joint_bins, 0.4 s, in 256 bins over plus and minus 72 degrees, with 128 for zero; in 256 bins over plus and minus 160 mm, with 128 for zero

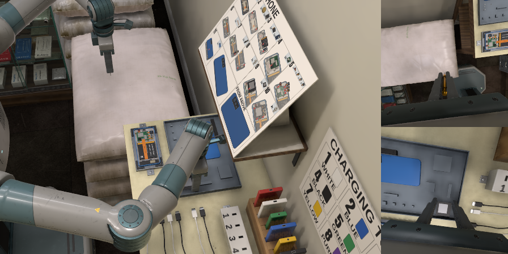R joints 85 28 -89 82 -94 89 -125, 691 -162 21, 0 -2 -100, -2 -100 2, 50. L joints 87 58 -72 127 98 -103 70, 470 292 141, 0 0 -100, 0 -100 0, 10. Torso joints 631. Base. Camera 474 -846 1219, 17 59 -79, 98 -21 5

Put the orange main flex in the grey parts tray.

130 127 130 134 129 131 152 34 128 128 128 128 128 128 128 0 128 128 128 128
